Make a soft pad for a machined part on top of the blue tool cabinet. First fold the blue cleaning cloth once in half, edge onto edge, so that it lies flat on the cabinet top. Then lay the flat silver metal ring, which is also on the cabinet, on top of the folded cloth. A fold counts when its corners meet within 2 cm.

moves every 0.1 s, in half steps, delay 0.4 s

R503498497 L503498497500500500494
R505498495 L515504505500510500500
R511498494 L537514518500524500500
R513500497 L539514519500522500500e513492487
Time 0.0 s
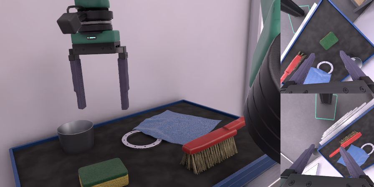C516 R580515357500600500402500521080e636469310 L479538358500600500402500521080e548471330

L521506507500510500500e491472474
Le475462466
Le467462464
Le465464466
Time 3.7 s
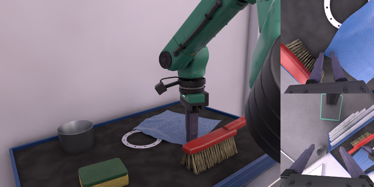C516 R605515352500600500402500521080e657470301 L531579390500600499489501599022e550476333

L500508500498500500494
L500504502
L499504504
L499504506
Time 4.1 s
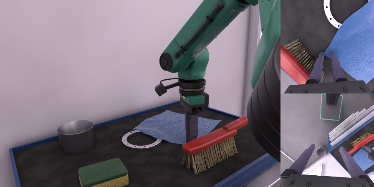C516 R605515351500600500402500521080e657470301 L531579390500600500489500599022e550476333

L499504504
L499504504
L500504502498500500494
hold
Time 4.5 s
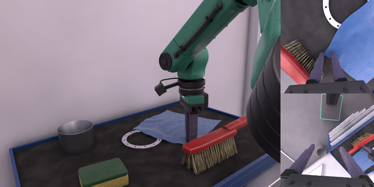C516 R605515352500600500402500521080e657470301 L531579391500600499489501599022e550476333

L498504498500500500497
hold
L499504496500500500497
hold
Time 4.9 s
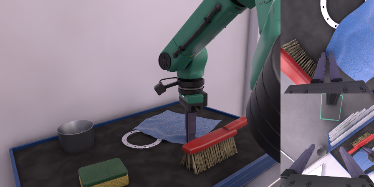C516 R605515352500600500402500521080e657470301 L531579392500600499489501599009e550477334

hold
L497480512504500501500
L495458532510500502500
R500498498 L494450554512502503504
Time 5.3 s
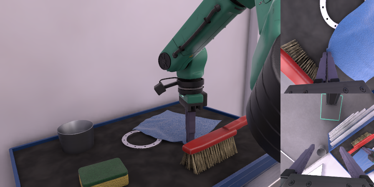C516 R605515352500600500402500521080e657470301 L531579392500600500489501599002e550477334

L497456569512504503500
L497468579510506502500
L496480585510508502500e487550538
L499488588514514503500e494560538
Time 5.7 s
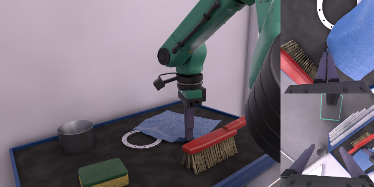C516 R605515352500600500402500521080e657470301 L530575396500600503489497599002e550476333

L506492585518520504500e491554531
L510494576524524503500e496540520
L512496564528524502500e502524509
L516498557530526504500e505516505
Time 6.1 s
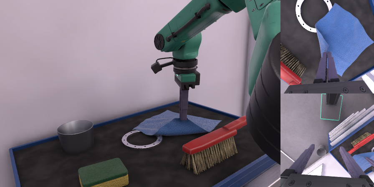C516 R605515352500600500402500521080e657470301 L529567413498600510494490599002e548483339

L517500551527528506500e507518504
L525502544523530507500
L531502537519530508500
L536500531516532510500e510518502
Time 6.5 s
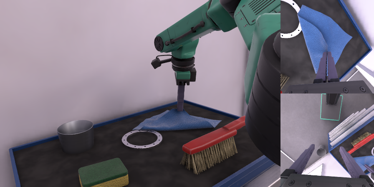C516 R605515352500600500402500521080e657470301 L531567431498597525511475596002e547492344

L538500523514534511500e514520503
L542500513510534512500
L544500506508532512500
L545500500506534511500
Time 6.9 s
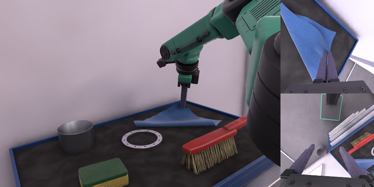C516 R605515352500600500402500521080e657470301 L536567441500591541533462586002e548495345

L544500493501534513500
L542500485499534514500
L540500478497534512500
L534498475495528511500
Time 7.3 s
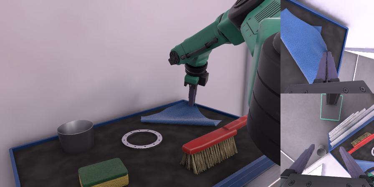C516 R605515352500600500402500521080e657470301 L545568445503588547557460571002e551497344

L526498477494522509500
L514498485497514505500
L504498493
hold
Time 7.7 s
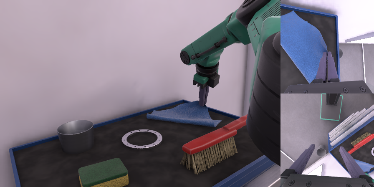C516 R605515352500600500402500521080e657470301 L555568443507589545578467553002e554497343

hold
L498502489497506505500
L496504479494512511500
L496504472491516514500
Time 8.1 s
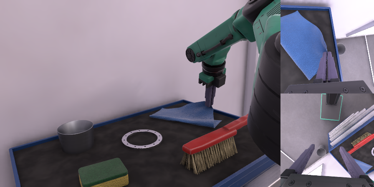C516 R605515352500600500402500521080e657470301 L559568441507590542585472545002e556496342

L497504469490520518500
L495506466489520520500
L495506466488520518500
L497512469490522516500
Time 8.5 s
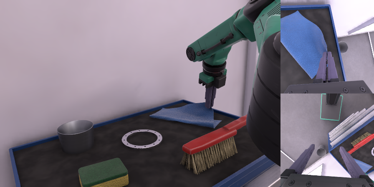C516 R605515352500600500402500521080e657470301 L558569438505592539589478541002e556496342

L500520473493524513500
L504526480496518509500
L505526487499510504500
L504518491
